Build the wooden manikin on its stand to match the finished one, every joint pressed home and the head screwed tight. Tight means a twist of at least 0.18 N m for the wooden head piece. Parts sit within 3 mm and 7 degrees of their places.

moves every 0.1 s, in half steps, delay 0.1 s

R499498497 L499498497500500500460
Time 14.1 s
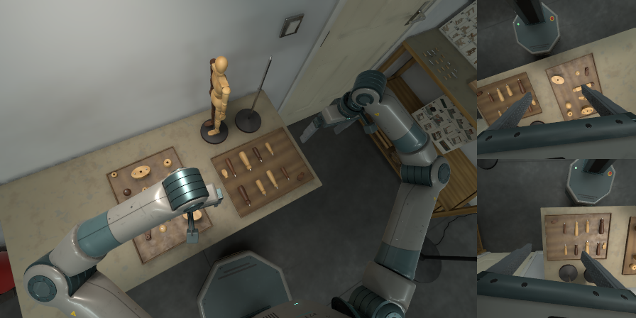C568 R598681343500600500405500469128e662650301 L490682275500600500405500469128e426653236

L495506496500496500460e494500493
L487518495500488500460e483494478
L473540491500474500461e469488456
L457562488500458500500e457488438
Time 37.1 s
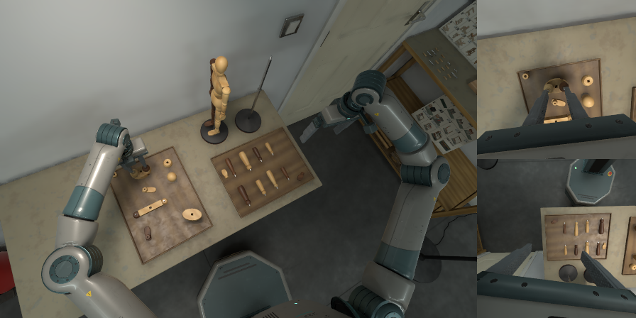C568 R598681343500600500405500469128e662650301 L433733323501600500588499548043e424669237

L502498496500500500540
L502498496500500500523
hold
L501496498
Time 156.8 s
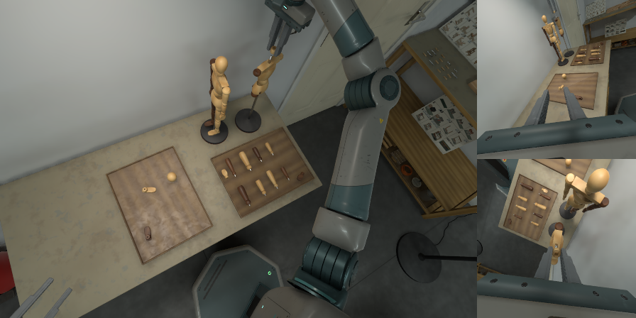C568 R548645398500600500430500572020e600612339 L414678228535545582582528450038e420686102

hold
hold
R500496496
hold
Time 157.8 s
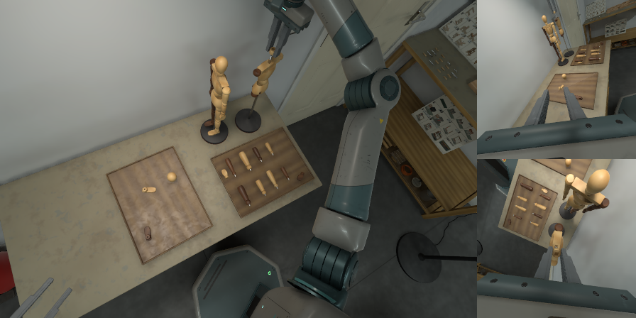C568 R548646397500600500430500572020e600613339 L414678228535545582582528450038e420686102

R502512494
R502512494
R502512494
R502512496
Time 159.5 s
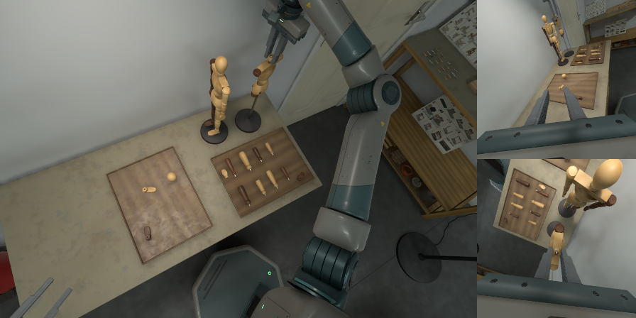C568 R548652397500600505431497572020e605617340 L414678228535545582582528450038e420686102

R501498498506500501500
hold
R501498503
hold
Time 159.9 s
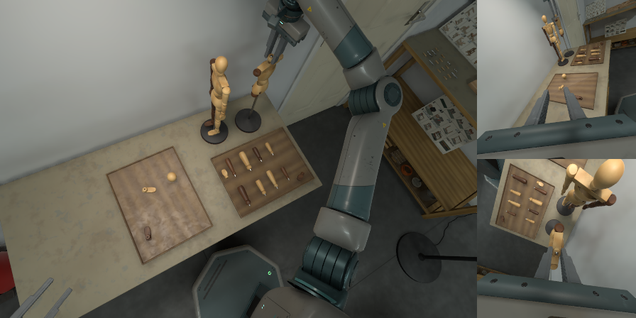C568 R548652397500600508431494572020e606618339 L414678228535545582582528450038e420686102

R502498505
hold
R501498503498500499500
R501500503494500499500
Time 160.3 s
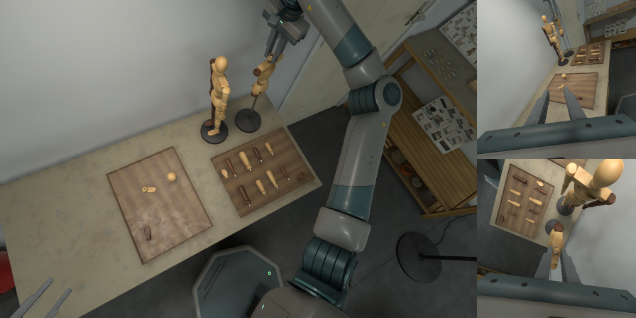C568 R548652397500600507431494572020e606618339 L414678228535545582582528450038e420686102

R502500501491500501500
R501502498489500500500
R502502496
R502502494
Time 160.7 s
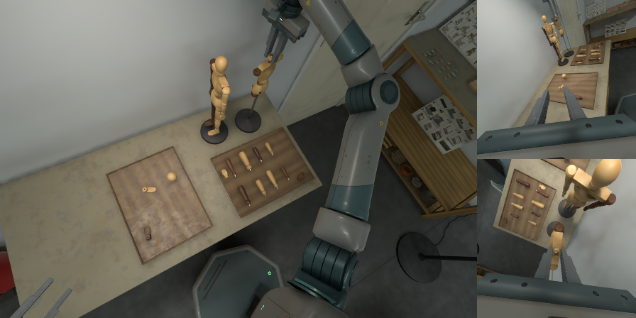C568 R548653397500600502431499572020e603617340 L414678228535545582582528450038e420686102

hold
R502500496
hold
hold
R501500498
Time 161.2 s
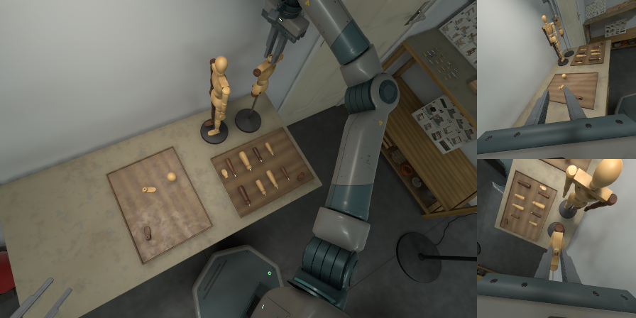C568 R548653397500600501431499572020e603617340 L414678228535545582582528450038e420686102

R501504498
R501508498
R501512498
R501512498
R501510498
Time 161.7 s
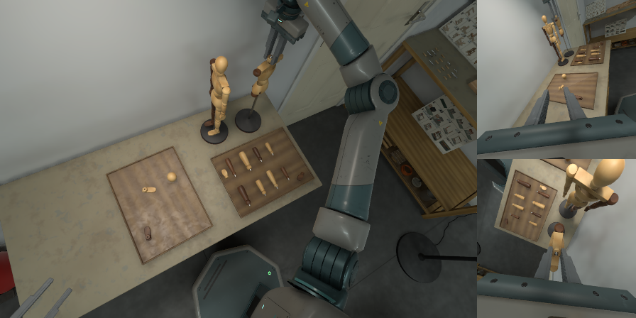C568 R548654397500600501431499572020e603618340 L414678228535545582582528450038e420686102

hold
hold
hold
hold
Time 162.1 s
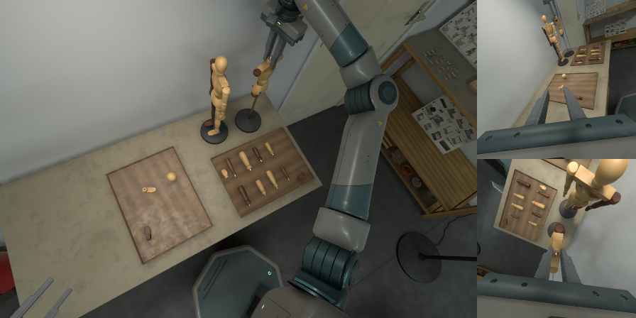C568 R548656397500600501431500572020e604619340 L414678228535545582582528450038e420686102

R501498498500500500515
hold
hold
hold
hold
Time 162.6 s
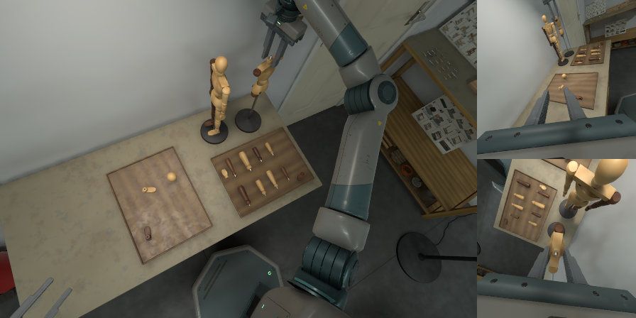C568 R548656398501600501431500572035e604619340 L414678229535545582582528450038e420686102

hold
hold
R502488496500500500523
R502474496
R499450493502498501500
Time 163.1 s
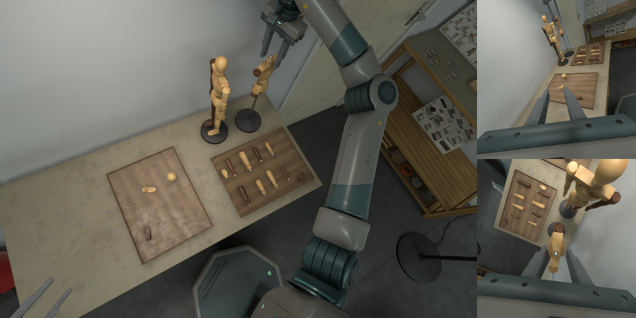C568 R548655397500600501431500572058e604619340 L414678228535545582582528450038e420686102

R494428489502496501500
R483416473500486500500
R469416454500474500500e471446487
R451434427500456500500e484454487
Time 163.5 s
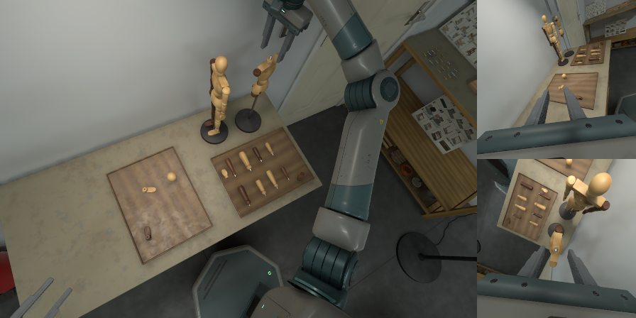C568 R546644395500600501428499569058e601614339 L414678228535545582582528450038e420686102

R439458404500444500500e494466489
R429486391498436499500e498484495
R424510387498432499500e493496501
R421532390498432499500e490504504
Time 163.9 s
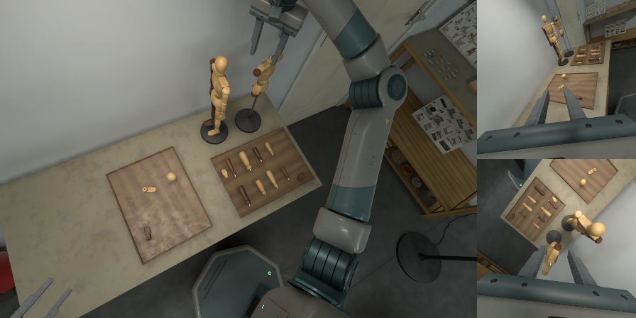C568 R536638380500600501410499543058e600608337 L414678228535545582582528450038e420686102

R419546394498432499500
R418558398497434501500
R418564402497434501500
R419570409497436501500e463506510
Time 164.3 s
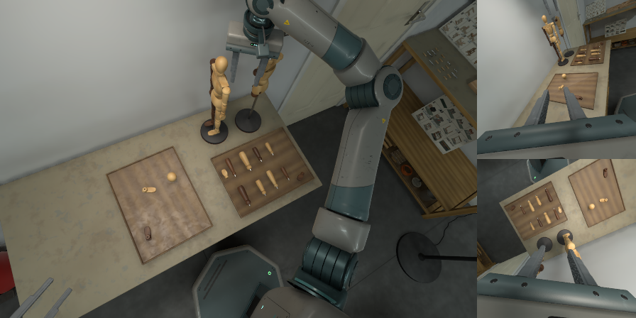C568 R522646363501600502400500505058e598609338 L414678228535545582582528450038e420686102

R419574414497438501500e457504510
R419580420497440501500e450504511
R417584424497440501500e441506512
R414588426497440501500e432508512
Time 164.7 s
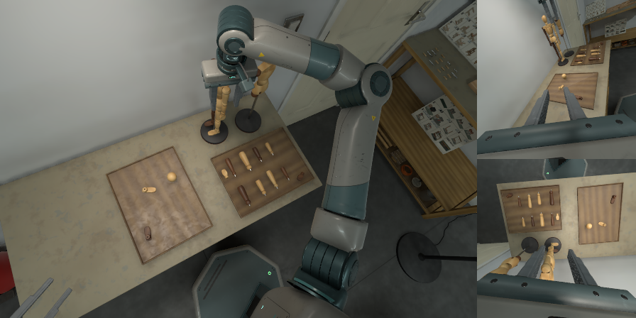C568 R509658349501600501405501469058e592610339 L414678228535545582582528450038e420686102

R412592430497442501500e425510512
R414596435497444501500e419514511
R418598441497446501500e418516509
R419602446499446502500
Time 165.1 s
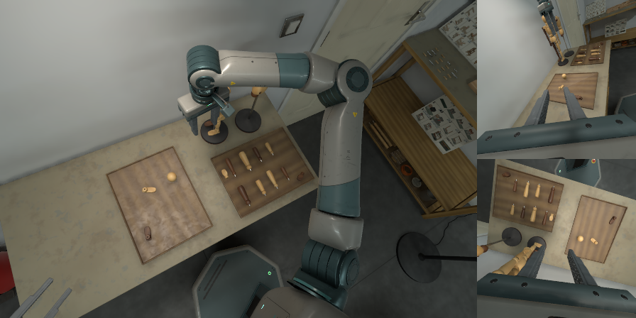C568 R494674338501600500420501439058e580611341 L414678228535545582582528450038e420686102

R420606448499448502500
R423610452499450502500
R427612456498450504500
R432614460498452504500e415542501
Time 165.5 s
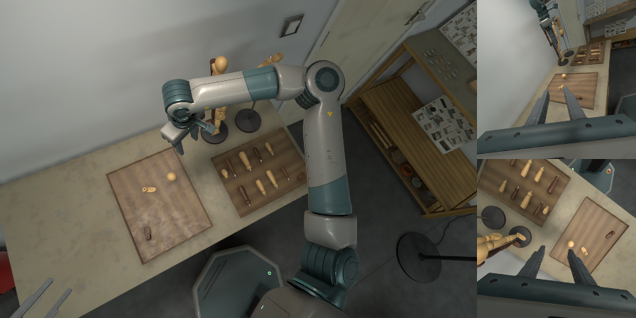C568 R481691329501600500442501419058e566615342 L414678228535545582582528450038e420686102

R436614462498454504500
R438618463499456502500
R444620463499458502500
R452618469499464502500
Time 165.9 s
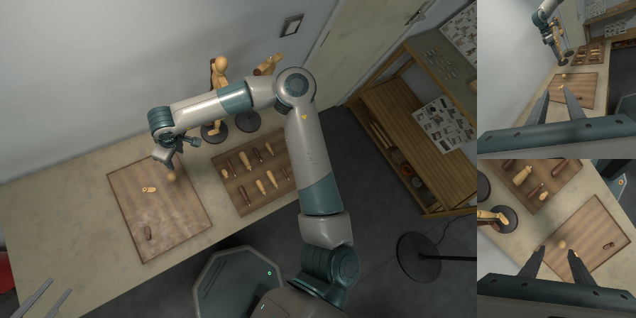C568 R470711323501600500466500406058e552622342 L414678228535545582582528450038e420686102

R463608475501472503500e436558492
R477586484e453544493
R489562491501492503500e467532495
R497534497
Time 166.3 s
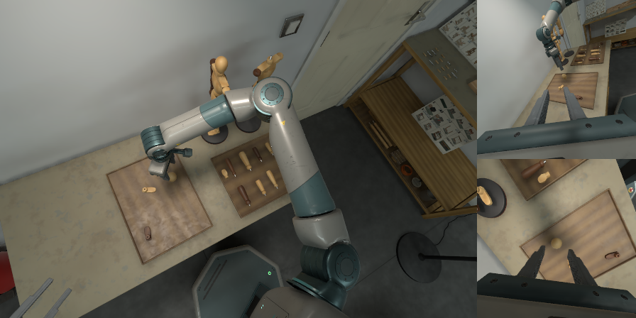C568 R464728319501600500480500402058e542631340 L414678228535545582582528450038e420686102

R501514498499498502500
hold
hold
hold
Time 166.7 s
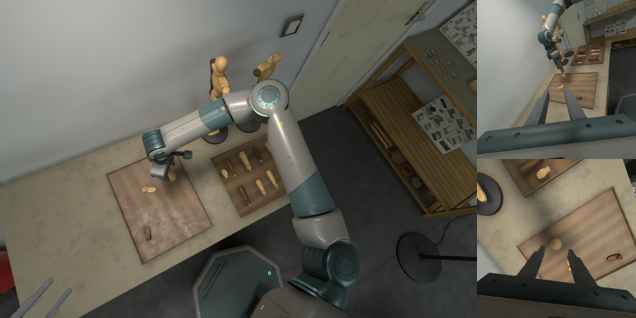C568 R463731319500600499482499402058e540633340 L414678228535545582582528450038e420686102

hold
hold
hold
R504498502
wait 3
R503506499
R503516499
